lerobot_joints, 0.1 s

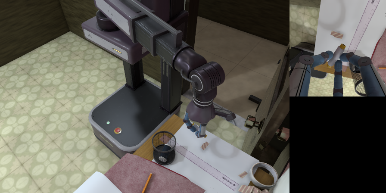R joints -75 97 84 0 -90 86, 214 599 93, 0 0 -100, 98 -20 0, 13, tips 0 -20 147, 10 7 145, -9 7 146. Torso joints 559. Camera 637 804 758, -46 -50 -73, -68 73 -7
{"j1.pos": -74.7, "j2.pos": 97.0, "j3.pos": 83.5, "j4.pos": 0.1, "j5.pos": -90.0, "j6.pos": 85.9, "grip.pos": 9, "thumb_x.pos": 0.0, "thumb_y.pos": -20.4, "thumb_z.pos": 147.2, "index_x.pos": 9.9, "index_y.pos": 7.5, "index_z.pos": 145.2, "middle_x.pos": -9.0, "middle_y.pos": 6.9, "middle_z.pos": 145.8, "t1.pos": 559.1}

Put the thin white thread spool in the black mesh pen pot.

{"j1.pos": -74.6, "j2.pos": 88.9, "j3.pos": 75.4, "j4.pos": -1.0, "j5.pos": -86.3, "j6.pos": 86.4, "grip.pos": 0, "thumb_x.pos": 0.0, "thumb_y.pos": -15.8, "thumb_z.pos": 145.6, "index_x.pos": 8.3, "index_y.pos": 5.2, "index_z.pos": 144.2, "middle_x.pos": -7.1, "middle_y.pos": 3.9, "middle_z.pos": 144.4, "t1.pos": 559.6}
